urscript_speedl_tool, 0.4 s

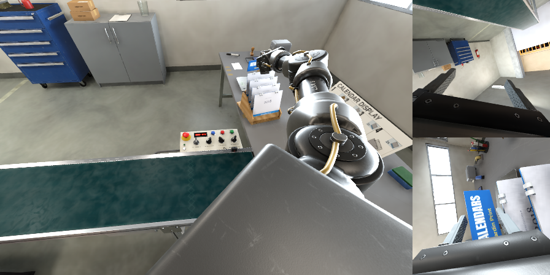R 340 418 947, 29 38 88, 12 90 -43, 66. L -539 304 135, -80 22 56, -58 -52 -62, 110. Base. Head -46 49. Camera 688, 0 75 66, 100 0 0

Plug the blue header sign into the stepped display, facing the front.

speedl(in_tool([0.034, -0.010, -0.056, -0.01, 0.00, -0.01]), a=5) # right
rq_move(66) # right
speedl(in_tool([0.000, 0.000, 0.000, 0.00, 0.00, 0.00]), a=5) # left
rq_move(0) # left
set_base([0.000, 0.000, 0.000])
set_head([0.00, 0.00])
